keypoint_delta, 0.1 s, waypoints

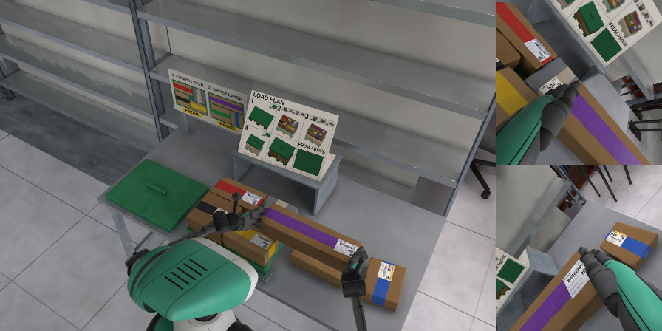R 279 1333 921, -51 29 81, 80 49 33, 30, tips 56 104 74, 27 144 96, 5 154 101, -18 145 97, -40 123 85. L 55 1334 1060, 94 30 -14, 3 -51 -86, 30, tips 56 -104 74, 27 -144 96, 5 -153 101, -18 -145 97, -40 -123 85. Base. Camera 1643, -2 70 72, 100 3 0

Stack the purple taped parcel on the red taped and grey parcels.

R490503508501496499476483493t501500500i500490510m501494507r501494507l501494506 L507502496499499502504485476t501500500i501509509m501509509r501507507l500502502 B516510517
